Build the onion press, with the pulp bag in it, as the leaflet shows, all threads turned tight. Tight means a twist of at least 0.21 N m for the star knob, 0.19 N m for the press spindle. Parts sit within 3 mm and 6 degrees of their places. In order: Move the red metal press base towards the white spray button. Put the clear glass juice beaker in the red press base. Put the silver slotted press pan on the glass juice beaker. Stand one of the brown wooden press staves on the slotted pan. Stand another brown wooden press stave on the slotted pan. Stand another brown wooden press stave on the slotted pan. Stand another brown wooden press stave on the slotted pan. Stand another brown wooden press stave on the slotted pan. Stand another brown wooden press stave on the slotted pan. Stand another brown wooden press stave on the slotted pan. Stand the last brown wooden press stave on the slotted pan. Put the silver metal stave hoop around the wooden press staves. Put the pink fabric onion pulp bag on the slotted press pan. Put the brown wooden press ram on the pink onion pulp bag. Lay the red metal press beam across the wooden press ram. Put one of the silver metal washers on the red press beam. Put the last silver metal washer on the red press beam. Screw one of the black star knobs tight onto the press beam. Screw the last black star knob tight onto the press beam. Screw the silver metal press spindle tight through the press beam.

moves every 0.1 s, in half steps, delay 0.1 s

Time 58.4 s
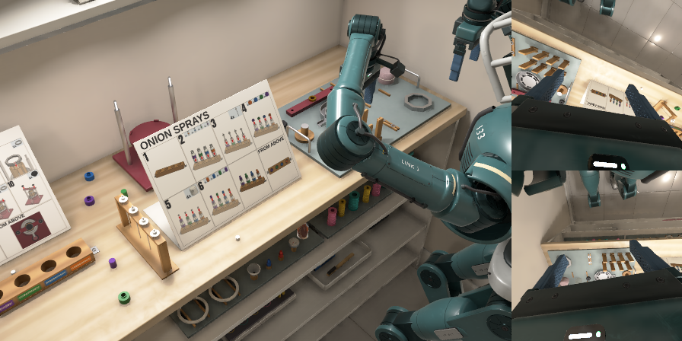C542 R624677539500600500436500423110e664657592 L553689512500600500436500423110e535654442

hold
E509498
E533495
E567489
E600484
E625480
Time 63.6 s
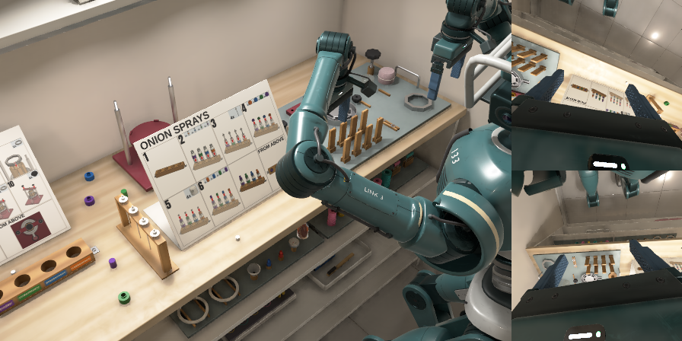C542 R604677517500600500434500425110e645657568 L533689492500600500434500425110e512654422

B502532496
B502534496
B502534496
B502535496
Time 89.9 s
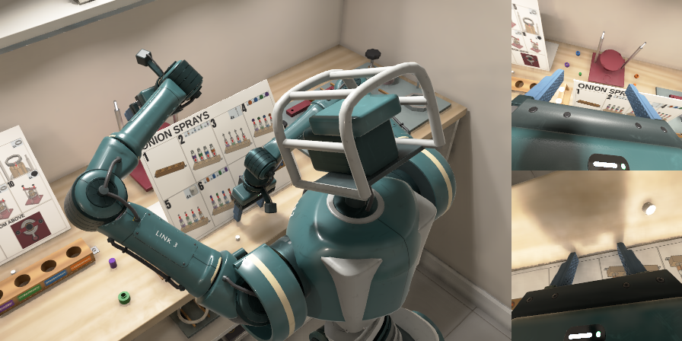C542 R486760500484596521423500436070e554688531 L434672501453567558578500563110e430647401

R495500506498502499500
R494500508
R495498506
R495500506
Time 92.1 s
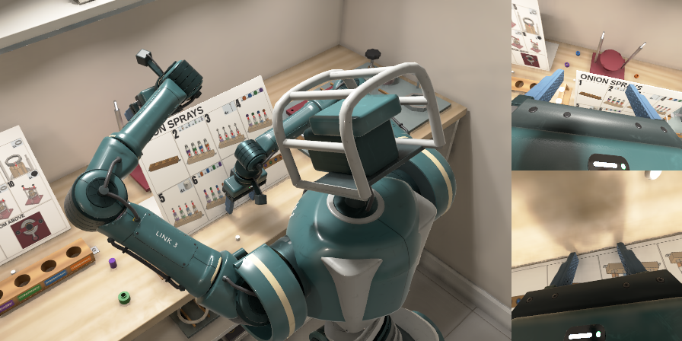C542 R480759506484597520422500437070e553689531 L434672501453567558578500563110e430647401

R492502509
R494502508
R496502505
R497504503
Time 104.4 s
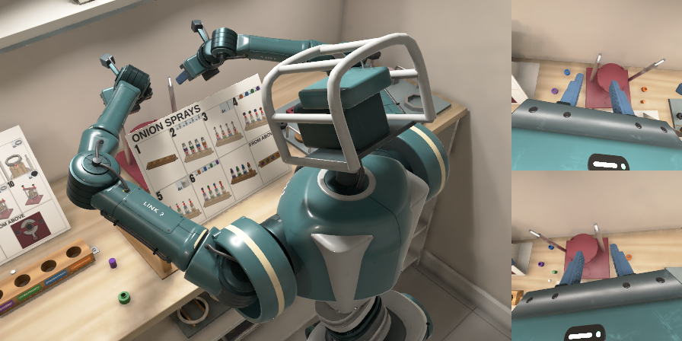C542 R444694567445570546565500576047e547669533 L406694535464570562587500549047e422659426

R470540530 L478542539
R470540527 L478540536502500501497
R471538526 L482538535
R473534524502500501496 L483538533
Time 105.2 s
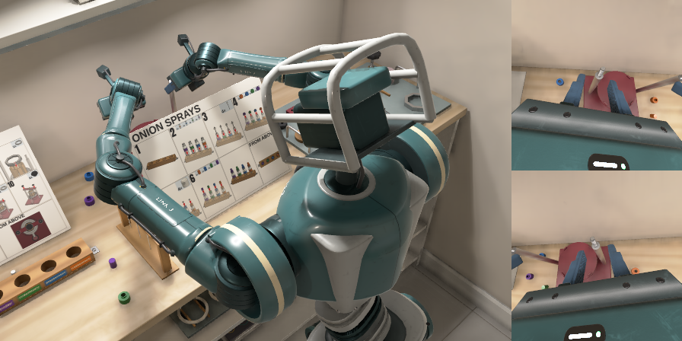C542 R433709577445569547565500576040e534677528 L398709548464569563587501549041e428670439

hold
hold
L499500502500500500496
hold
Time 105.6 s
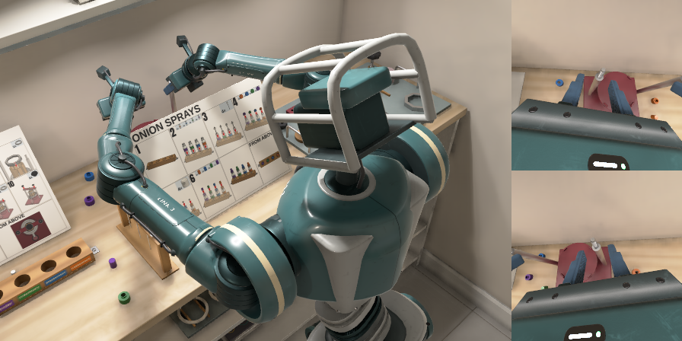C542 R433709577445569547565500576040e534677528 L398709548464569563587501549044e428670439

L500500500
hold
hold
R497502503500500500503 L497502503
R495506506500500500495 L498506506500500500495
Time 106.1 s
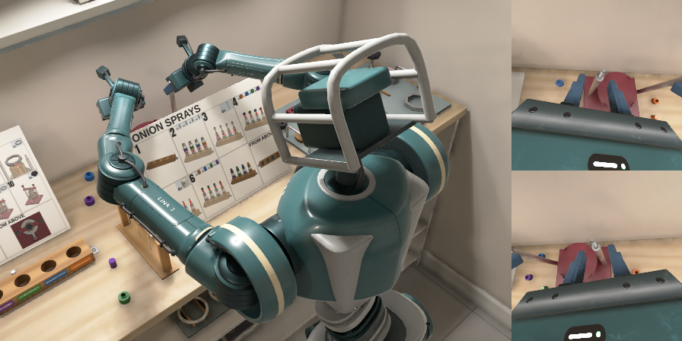C542 R433709578445569547565500576043e534677528 L398709548464569563587501549040e428670440

R492512506 L497512510
R491516508500500500488 L497516513500500500494
R488516511 L495518516
R487518513500500500497 L492518516500500500497
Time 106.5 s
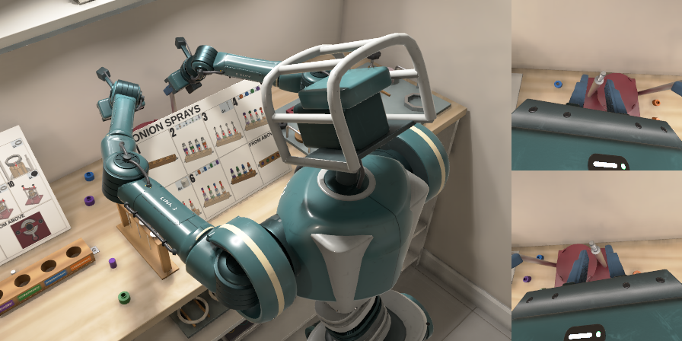C542 R431712580445569547565500576031e531679526 L397712551465569563587500549030e430673443

R486518511 L493516515
R487516510 L494516511
R491512508 L495514509
R493508505 L495508509
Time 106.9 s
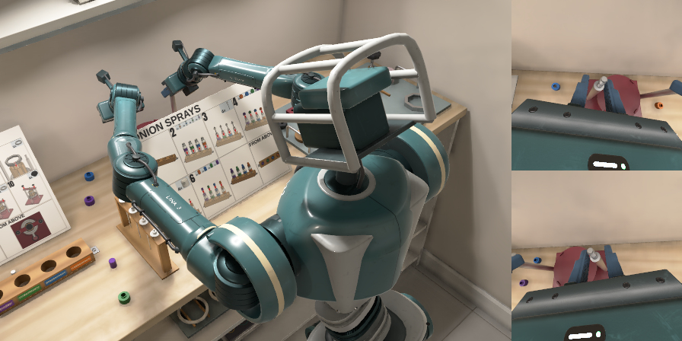C542 R428715582445570546565500576028e525681522 L395716554465570563587500549027e434676446

R497504503 L498504506
R497502500500500500503 L499502502500498500503
hold
R500500500500500500495 L500500500500500500495
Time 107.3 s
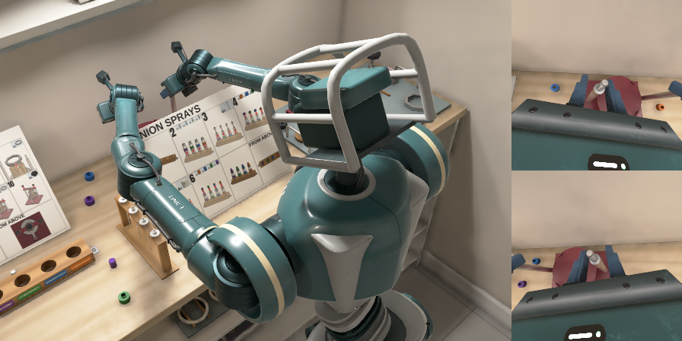C542 R427716582445570546565500576031e524681521 L395716554464570562587500549030e435677448

hold
hold
hold
R500498500500500500474 L500500500500500500474
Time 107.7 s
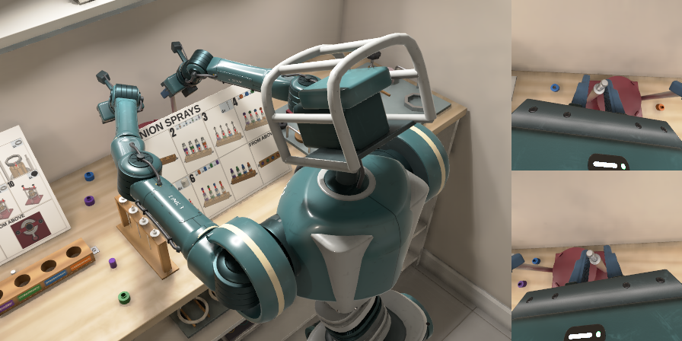C542 R428716582445570547565500576026e524681521 L395716554464569563587500549025e435677447

hold
hold
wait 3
R500496500 L498496499
R500488500e502486501 L498488499e500486497
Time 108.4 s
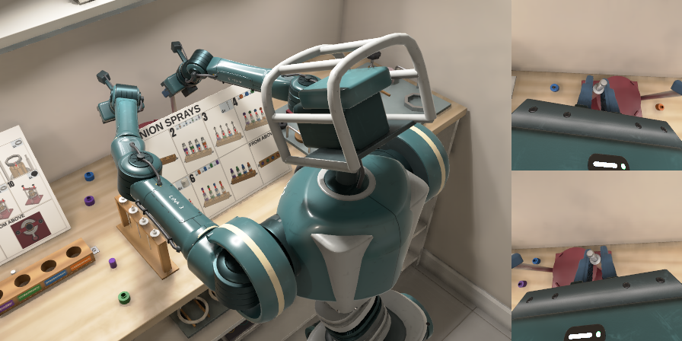C542 R428716582445570546565500576015e524681521 L395716555465569563587500549014e435677447

R500480500e502476501 L498478499e500478497
R500476500 L498476499
hold
hold
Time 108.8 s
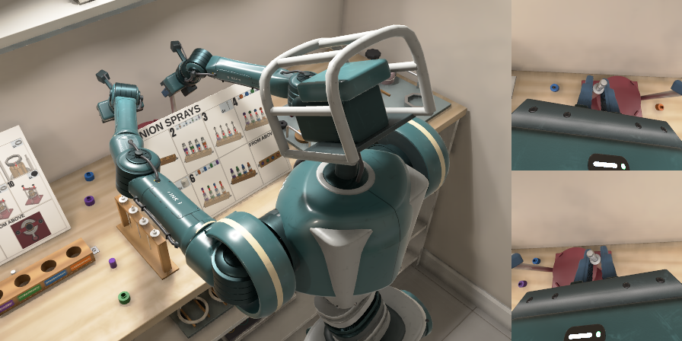C542 R427716582446570546565500576015e524679521 L395716555465570562587500549015e435675448

L502476494
hold
hold
R507478495 L505478494
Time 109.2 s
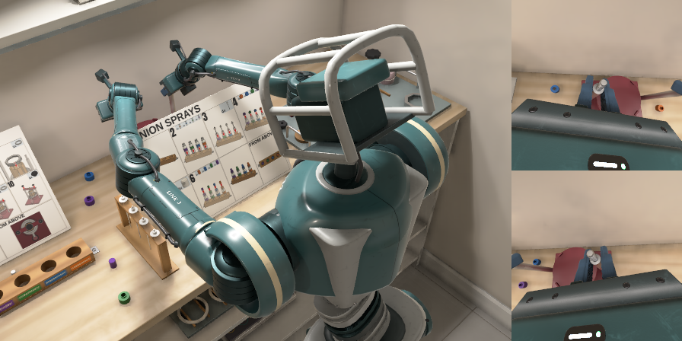C542 R427715583445570546565500576015e524678521 L394715555465570562587500549015e435675448

R507468495e503478503 L505468494e498474499
R507450495e503462503 L505450494e500458497
R509426492e506442505 L506426489e495440493
R509418492e505436504 L506418489e497436495
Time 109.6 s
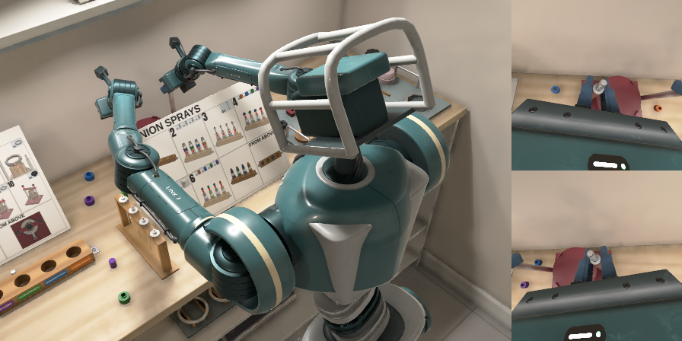C542 R427710583445569546565500576015e525672522 L394711555465569563587500549015e435668447

R508416494e502436501 L505416491e498436496
R507428495e502444501 L504428493e498444496
R507436495e502448501 L504436493e498446496
R507440495e502450501 L504440493e497450497
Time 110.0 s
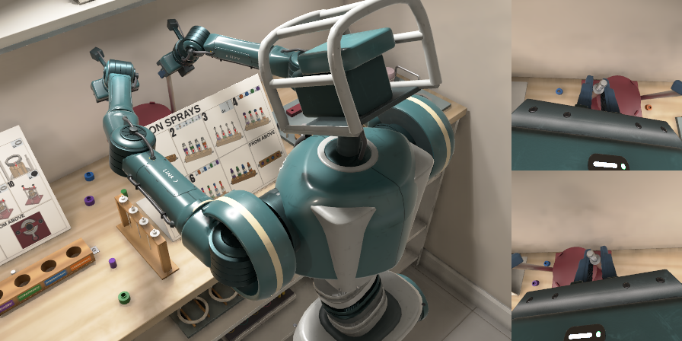C542 R427698582445570546565500576015e525663521 L395699555465570563587500549015e435659447

R507440495e502450501 L505440491e498450499
R508448494e502454501 L505448491e497454497
R508462494 L505462491
R507478495
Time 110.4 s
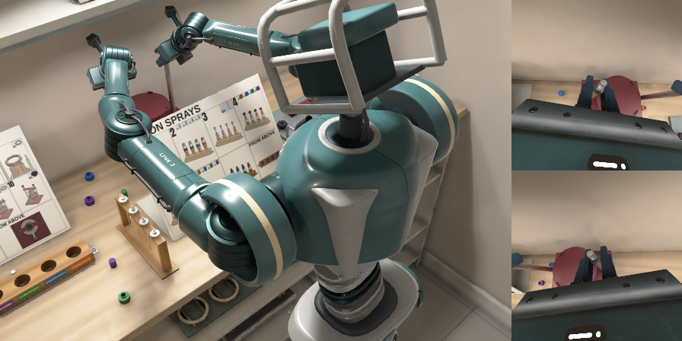C542 R427689582445569546565500576015e525653522 L395689555465569563587500549015e434649447

L504486493
hold
hold
hold
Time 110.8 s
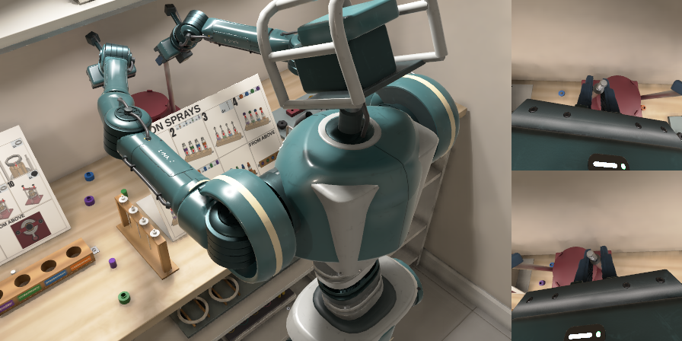C542 R427689583445570546565500576015e525653522 L395689555465569563587500549015e434649447

hold
B500497500
B499493500
B499490500
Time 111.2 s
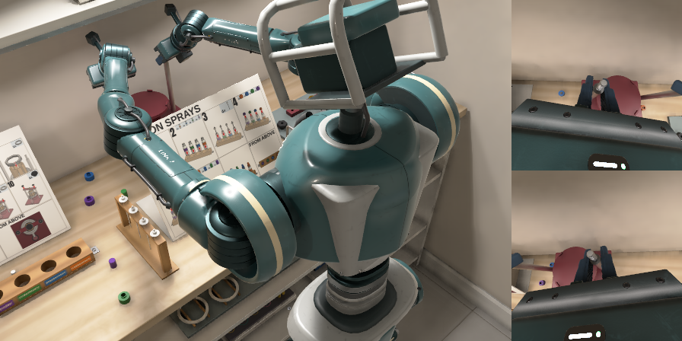C542 R427689583445570546565500576015e526653522 L395689555465570563587500549015e435649448

B498487500
B498484500
B498481500
B497478500
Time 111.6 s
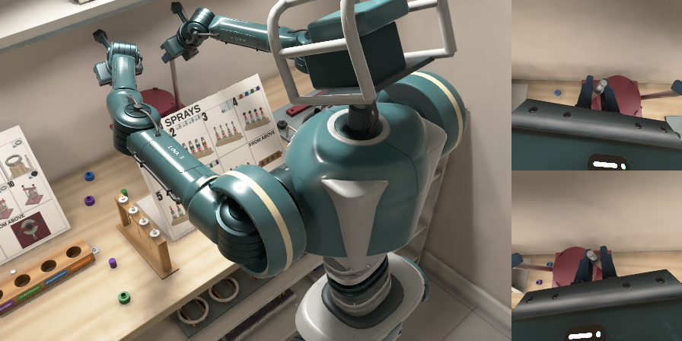C542 R432689586445570546565500576015e531653526 L400689559465570563587500549015e441649451

B497475500
B496472500
B496469500
B496467500
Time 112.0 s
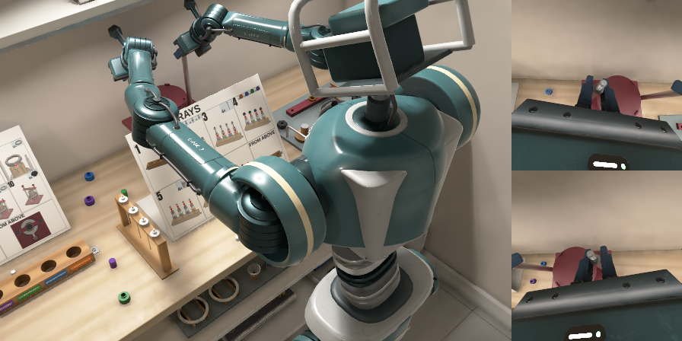C542 R442689592445570546565500576015e541653532 L409689564465569563587500549015e451649457

B496466500
B496464500
B496463500
B495462500
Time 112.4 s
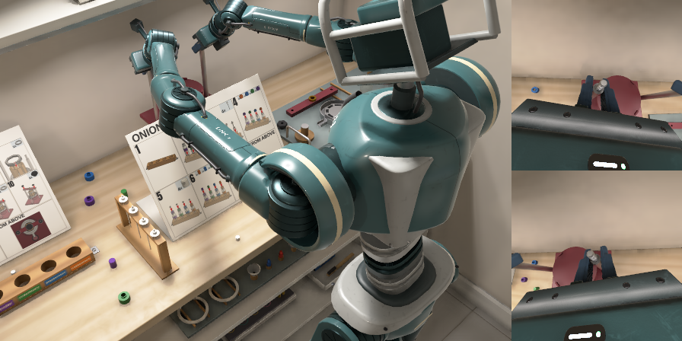C542 R454689600445570546565500576015e554653540 L422689573465570563587500549015e464649466

B495461500
B495460500
B495460500
B495460500
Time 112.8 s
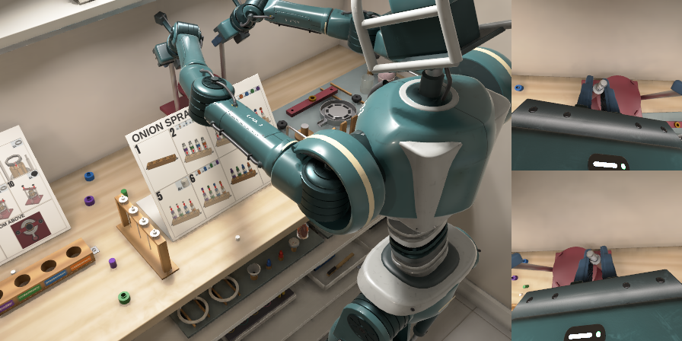C542 R469689609445570546565500576015e568653549 L436689581465570563587500549015e478649475

B495460500
B495460500
B495461500
B496462500
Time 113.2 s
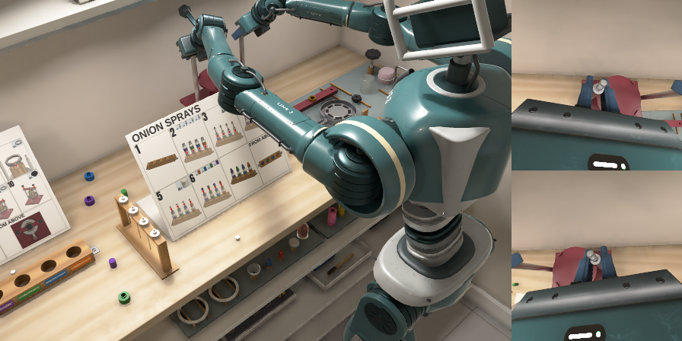C542 R483689618445570546565500576015e583653558 L451689591465570563587500549015e492649484

B496463500
B496464500
B496467500
B496469500
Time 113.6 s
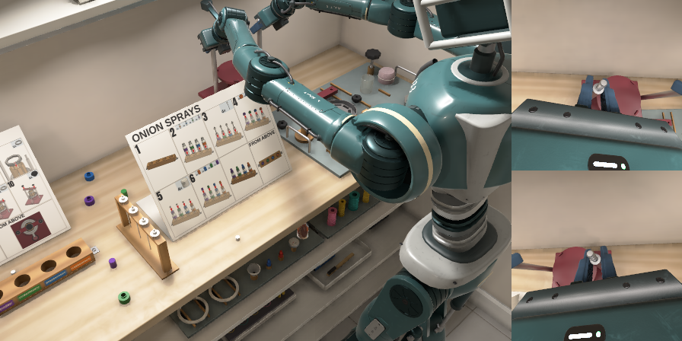C542 R496689627445570546565500576015e595653566 L464689599465570563587500549015e505649492

B496471500
B497474500
B497477500
B498479500
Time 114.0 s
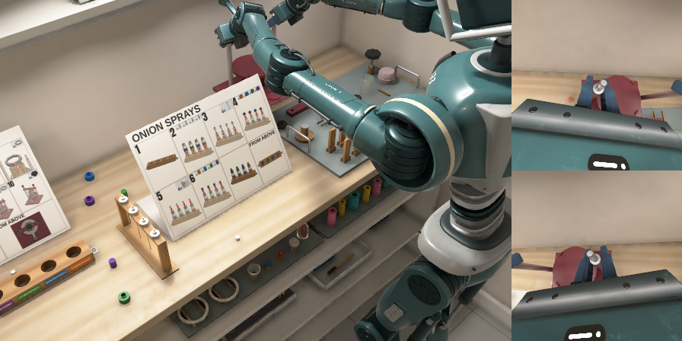C542 R506689633445570546565500576015e605653572 L474689606465570563587500549015e515649498

B498482500
B498486500
B498489500
B499492500
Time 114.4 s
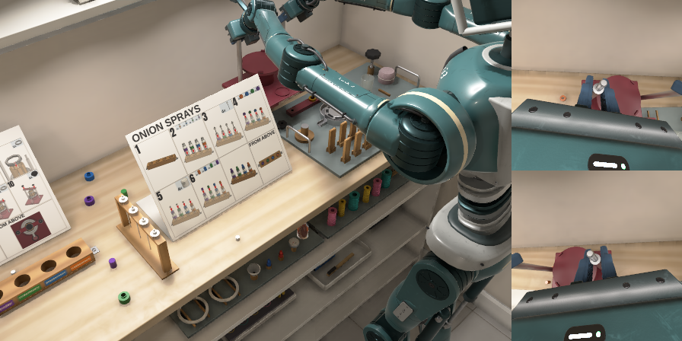C542 R512689637445570546565500576015e610653575 L480689609465570563587500549015e519649501

B500495500
hold
hold
hold
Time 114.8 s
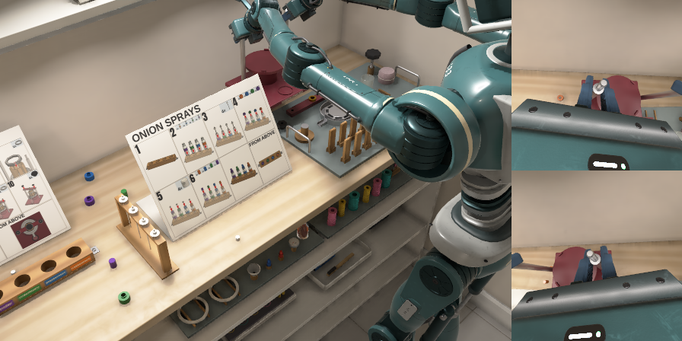C542 R514689638445570546565500576015e611653577 L481689610465570563587500549015e521649502

hold
hold
R511482486 L513482484
R519480477502500501500 L519478477
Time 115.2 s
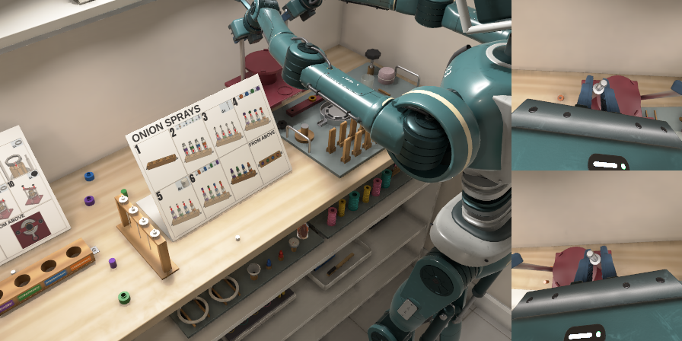C542 R514689638445570546565500576015e613653577 L481689610465569563587500549015e520649501

R525476469 L524474471
R527472467 L527470467
R529472464 L526472465
R529472464 L527472463
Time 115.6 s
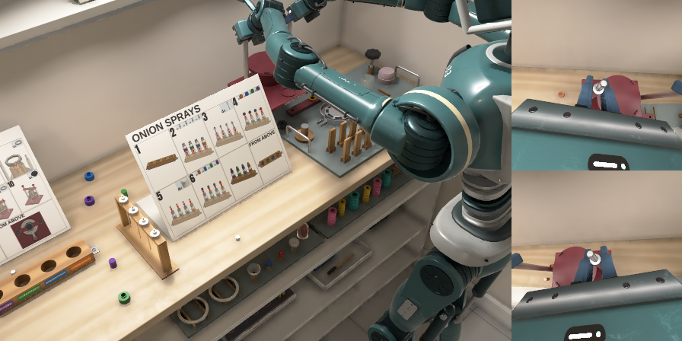C542 R518688633445569547565500576015e621651583 L485688605464570562587501549015e515644495

R530474463 L527472463
R533474462 L530472463
R533478462 L532476461
R530478463 L532478461
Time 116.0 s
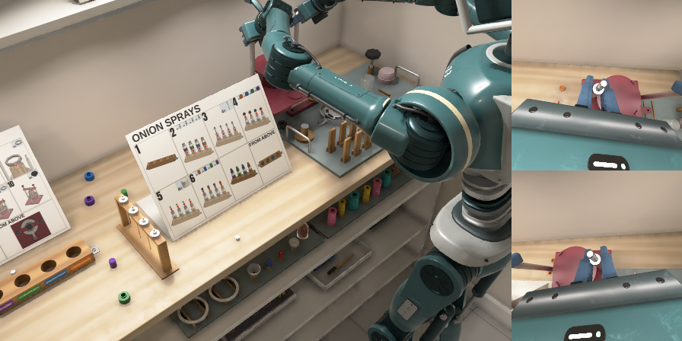C542 R523686626445569547565500576015e629649587 L491686599464570562587501549015e510640488

R530480463 L530480460
R530482463 L529480462
R532484461 L530482460
R532484461 L532482461
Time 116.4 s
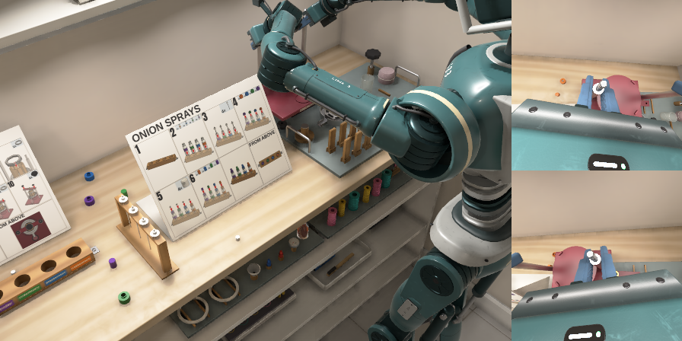C542 R528685620445569547565500576015e635648590 L496686592464570562587501549015e507638482

R530484463 L532482461
R530484463 L532482461e492484475
R530486463500500500500 L532484461
R532486461 L532484461
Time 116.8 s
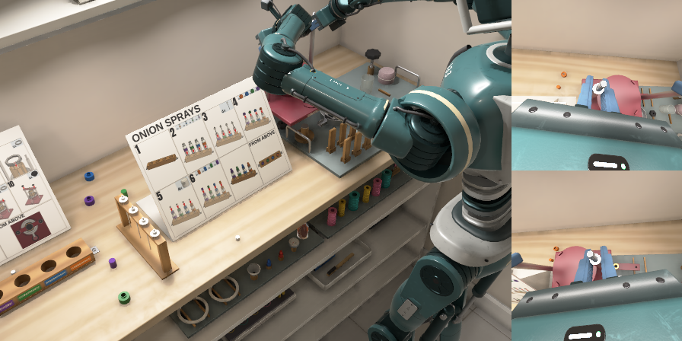C542 R534685613445569547565500576015e640648591 L501686585464570562587501549015e505636477

R532486461 L532484461
R532486461e520490504 L532484461e493488477
R532486461 L532486461
R530486463 L530486463
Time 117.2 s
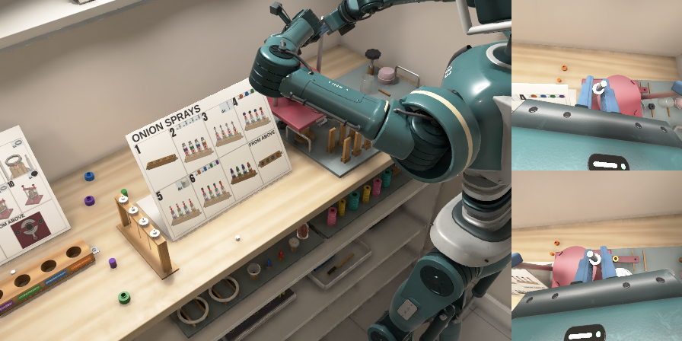C542 R540685606445569547565500576015e645647592 L507685578464570562587501549015e504634473

R530488463 L530486463e495490481
R527488463 L529486464
R526488465 L528488466
R525488469 L525488469
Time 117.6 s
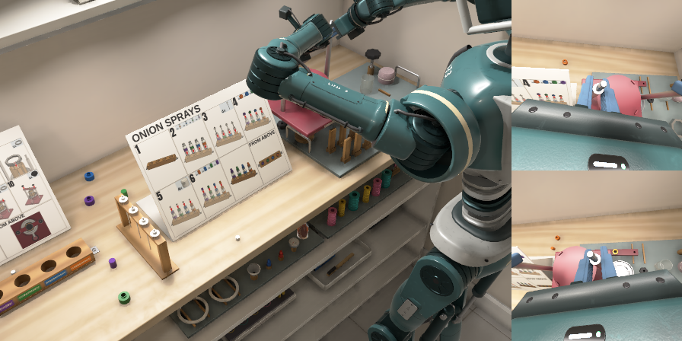C542 R545685599445569547565500576015e648647593 L512685572464570562587501549015e503633469

R523486472 L523486472e499490489
R520486475 L520486475
R514488483 L514488483
L509490489
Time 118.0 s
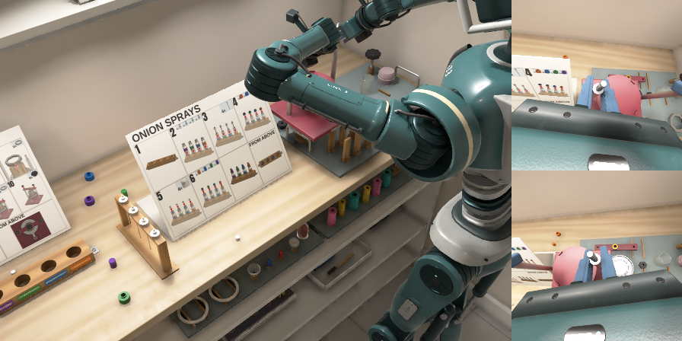C542 R549685595445569547565500576015e650646593 L516685567464569562587501549015e502632467

hold
hold
hold
hold
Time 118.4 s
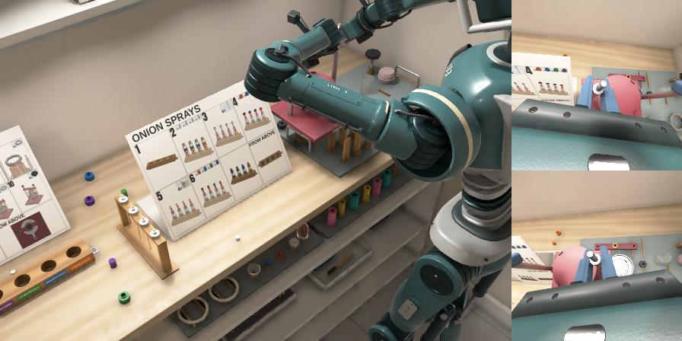C542 R549685595445569547565500576015e650646593 L516685567464569562587501549015e502632467

R506486492
R506484492 L509484492
R508484491 L509484489
hold
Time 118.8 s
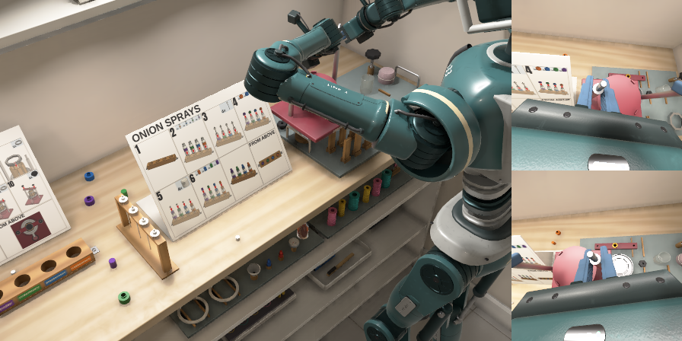C542 R549685594445569547564500576015e650646593 L517685567464570562587501549015e502632467

R505486494
hold
hold
B496501500
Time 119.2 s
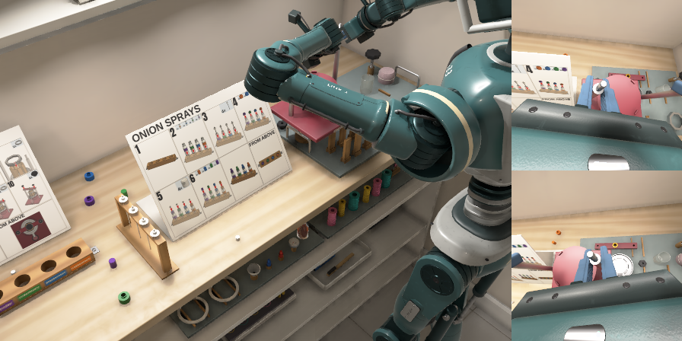C542 R549684594445569547564500576015e650646593 L517685567464569562587501549015e502632467

B483502500
B467504500
B456505500
L511482486501500498500 B455505500
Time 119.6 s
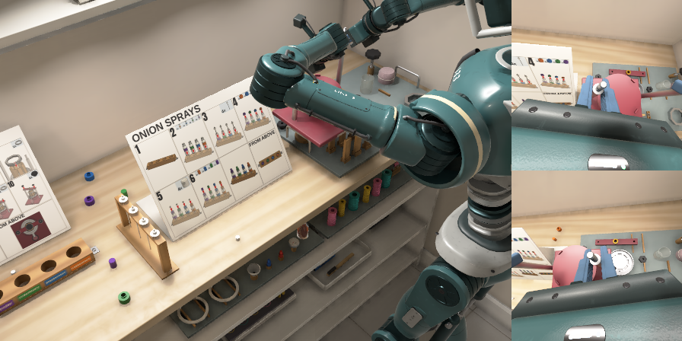C542 R555685585445569547564499577014e656646584 L523685557464569562587502549014e508632457

R508486491497502500500 B464504500
B481503500
B495503500
B501505500
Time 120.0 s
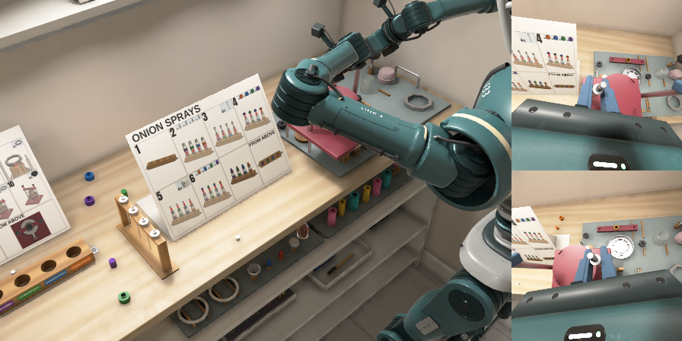C542 R561684575446570546564499576015e662646575 L529685548465570562587501549014e514632448

B500510500
B497516500
B494522500
B493526500
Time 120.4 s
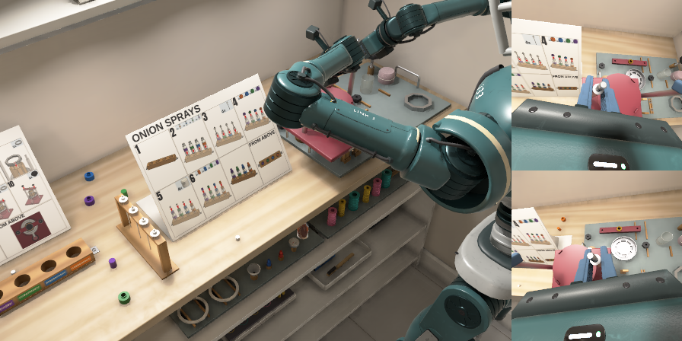C542 R557685571446570546564499576015e657646570 L524685544465570562587501549015e509632443

B492530500
B492533500
B491535500
B491537500
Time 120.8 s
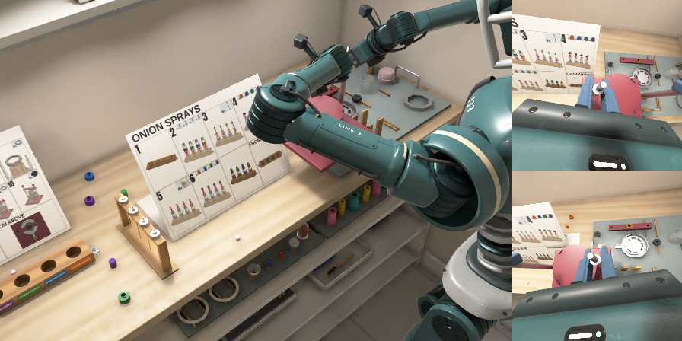C542 R548685560446570546564499576015e649646559 L516685532464570562587501549015e501632432

B491537500
B491538500
B491537500
B491536500
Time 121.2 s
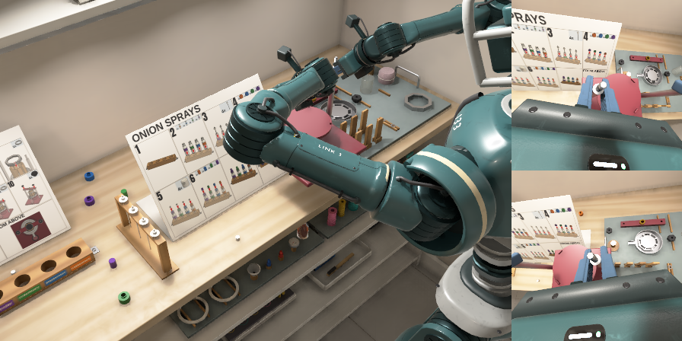C542 R538685547446570546564500576015e639646546 L506685519464570562587501549015e491632419

B492533500
B493531500
B494527500
B495522500
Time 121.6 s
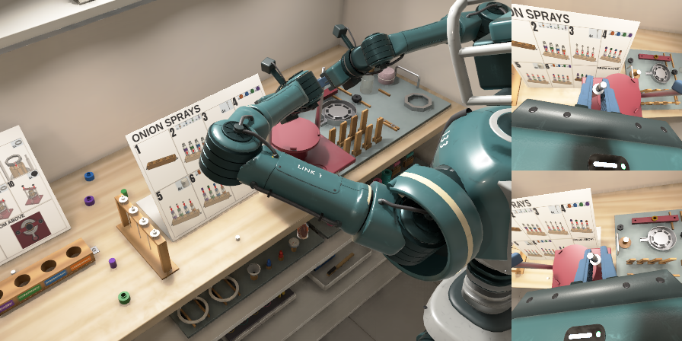C542 R530685536446570546564500576015e631646535 L497685508464570562587501549015e483632408

B496518500
B497513500
B498508500
hold
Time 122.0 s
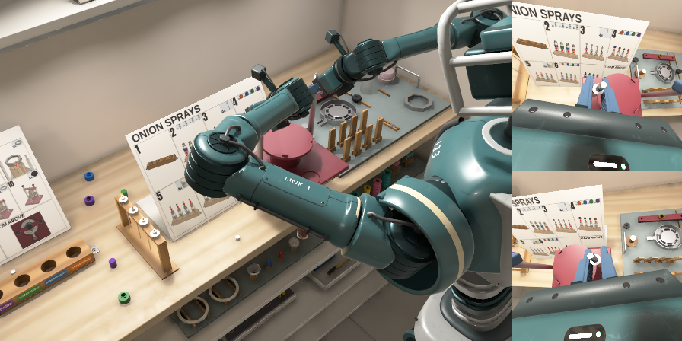C542 R526684531446570546564499576015e627646530 L494685503464570562587501549015e479632403

hold
R507488495 L507488495
R505494494 L505494494
R503506493e500514500 L503506493e500514497
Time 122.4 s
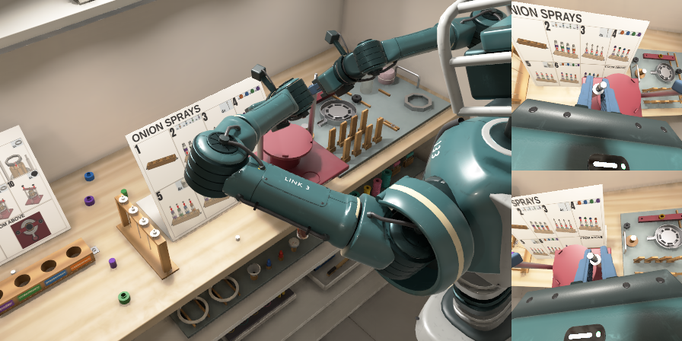C542 R526685531446570547564499576015e627646530 L494685504464569563587501549015e479632404

R503522493e500530500 L503522493e501528498
R505536494e503540500 L505536494e501540498
R505538497e503542500 L504538495e500544500
R507532495e503540500 L505532494e500540500
